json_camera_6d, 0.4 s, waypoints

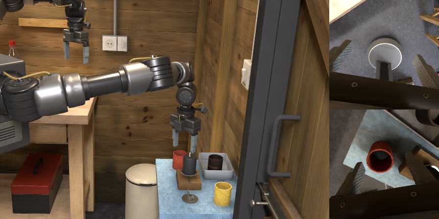R 73 139 1544, -3 94 34, 74 25 -62, 73. L -378 -219 1759, -5 94 33, 78 24 -57, 110. Camera 730, 5 -94 -33
{"right": {"position": [0.073, 0.139, 1.544], "rotation": [0.670, -0.236, 0.703, 0.741, 0.250, -0.623], "gripper": 0.073}, "left": {"position": [-0.378, -0.219, 1.759], "rotation": [0.620, -0.231, 0.750, 0.783, 0.243, -0.573], "gripper": 0.110}}

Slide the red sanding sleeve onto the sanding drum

{"right": {"position": [0.057, 0.141, 1.549], "rotation": [0.669, -0.229, 0.707, 0.742, 0.256, -0.620], "gripper": 0.070}, "left": {"position": [-0.378, -0.219, 1.759], "rotation": [0.620, -0.231, 0.750, 0.783, 0.243, -0.573], "gripper": 0.110}}
